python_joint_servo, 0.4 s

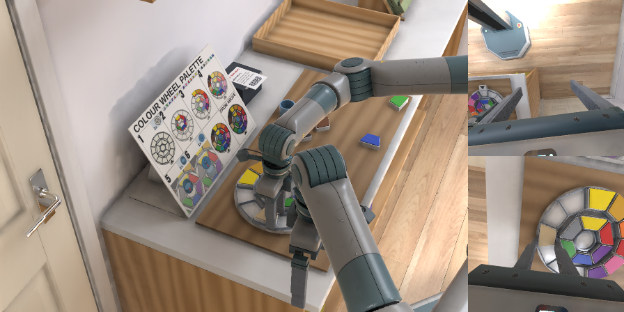R joints 75 2 -82 82 -106 95 82, 590 104 47, 0 0 -100, -7 -100 0, 45. L joints 117 78 -85 122 -68 113 -132, 405 447 333, 0 0 -100, 0 100 0, 128. Torso joints 658. Base. Camera 236 1160 1302, 29 -67 -68, -93 -38 -3
right.servo_j([1.306, 0.031, -1.424, 1.427, -1.857, 1.665, 1.436])
right.gripper.move(0.045)
left.servo_j([2.047, 1.364, -1.489, 2.124, -1.179, 1.974, -2.296])
left.gripper.move(0.128)
torso.move(0.658)
base.move(0.000, 0.000, 0.000)

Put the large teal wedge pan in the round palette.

right.servo_j([1.327, 0.119, -1.392, 1.532, -1.825, 1.705, 1.509])
left.servo_j([2.048, 1.363, -1.489, 2.125, -1.179, 1.975, -2.294])
